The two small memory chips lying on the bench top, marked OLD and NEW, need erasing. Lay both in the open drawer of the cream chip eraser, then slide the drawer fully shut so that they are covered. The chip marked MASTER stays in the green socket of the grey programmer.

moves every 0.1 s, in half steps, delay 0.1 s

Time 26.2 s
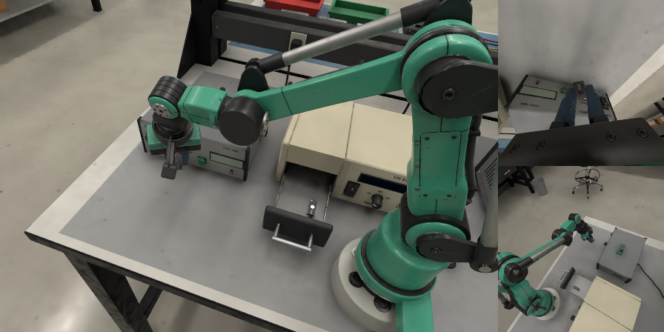C545 R478599349493594533402499481015

R587494488501528499500
R587496488500526500500
R585498489500526500500
R585502489499526499500
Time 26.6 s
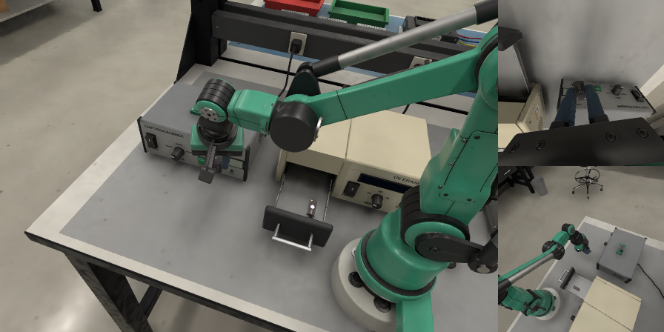C545 R494597347499594534400499498015

R583504489499524499500
R578506490500524500500
R571508492501522499500
R563512491501518499500
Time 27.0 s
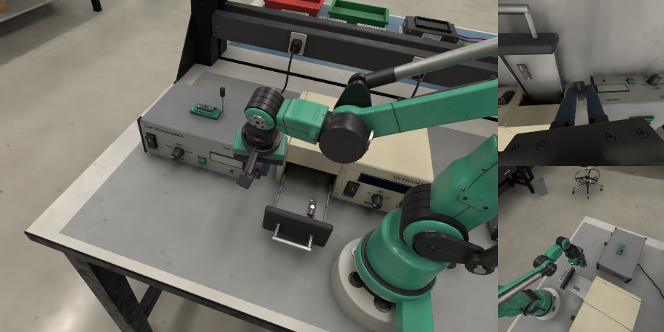C545 R513598344506594534402499518015

R556516492500516500500
R548520493499514499500
R541524495499510499500
R531524496500508500500
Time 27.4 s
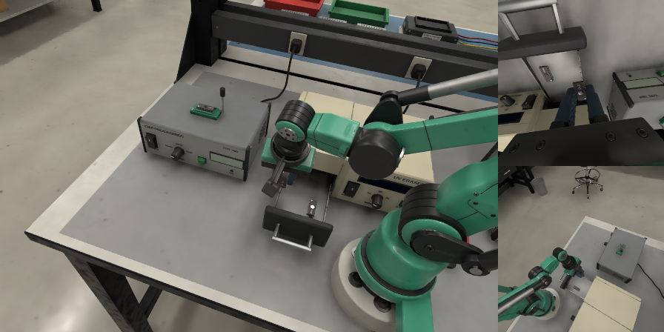C545 R525602343510594533404500529015

R523524495500506500500
R517524495500504500500
R513522496500504500500
R509518498
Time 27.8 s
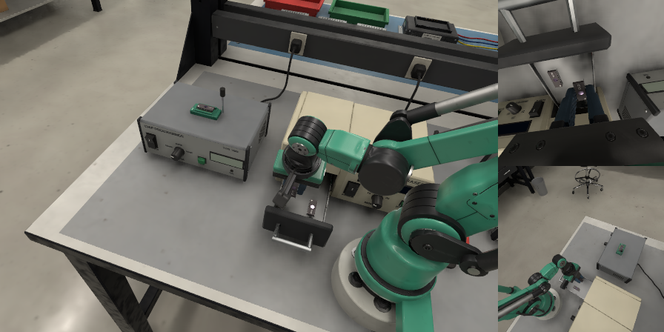C545 R529607342511594532406500533015

R504512499
R503508500
hold
R500502500
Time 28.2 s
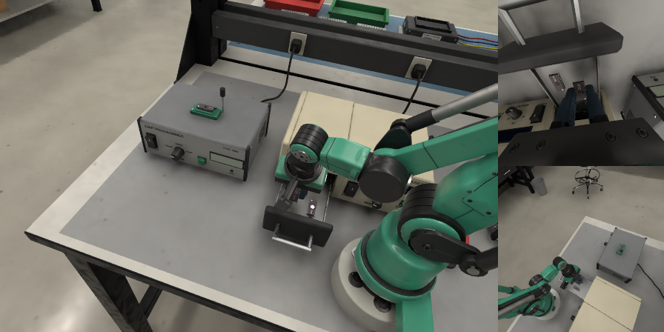C545 R531610342512594532406500534015

hold
hold
hold
R500502500
hold
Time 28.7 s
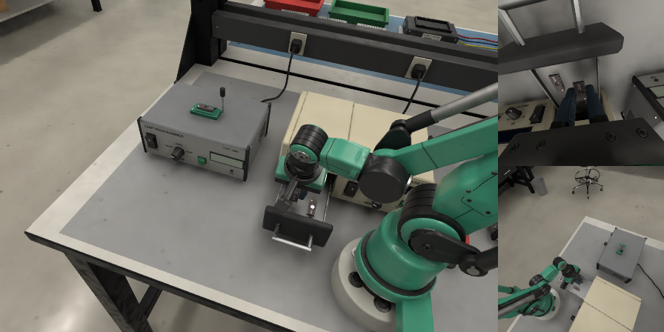C545 R530610342512594532406500534015

R500504500
R500506500
R500508500
R500510500
